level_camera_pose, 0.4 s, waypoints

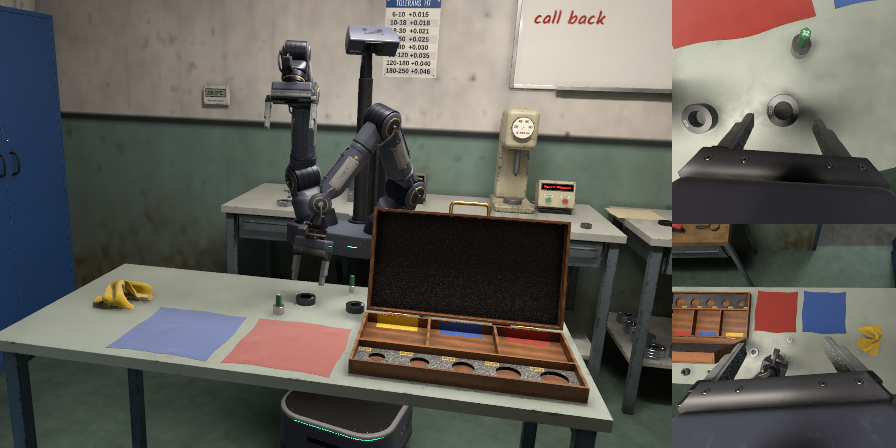R -123 111 1530, -4 87 -50, -100 0 8, 110. L -65 564 1577, -12 97 -23, -87 0 49, 84. Base. Camera 636, 1 24 97, 100 -3 0
R469528633496587450400500508110 L484641644488597477413500549084 B500500500

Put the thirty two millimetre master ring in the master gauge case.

R469528632 L484644644488597477413500549078
